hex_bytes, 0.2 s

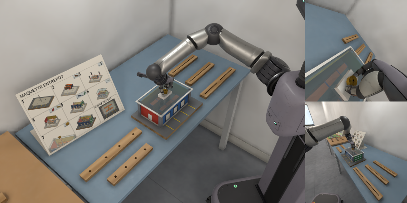R 50 941 1057, 0 100 0, 62 0 78, 12, tips 12 22 105, 12 57 105, 6 37 53, -8 36 47. Base. Camera 1809, -1 69 72, 100 1 0

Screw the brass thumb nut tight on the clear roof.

80180380880D7F5305CFA8007CF8027FE834803800800800800800800800800800
